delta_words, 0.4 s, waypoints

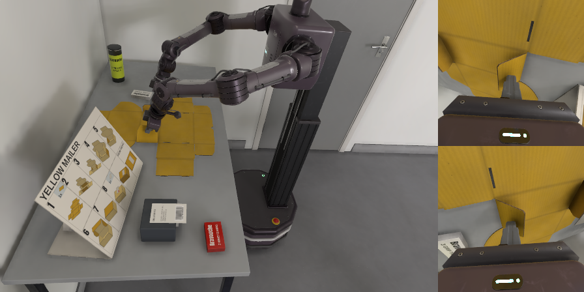R -249 796 1227, -32 91 -28, 8 -27 -96, 0. L -231 795 1008, -37 90 22, 8 27 -96, 0. Base. Camera 855, 7 64 76, 99 -11 0

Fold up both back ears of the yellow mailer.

R right 2 down 31 near 26 tipaway 0 open 1 L left 2 down 31 away 26 tipaway 1 open 1 B500500500
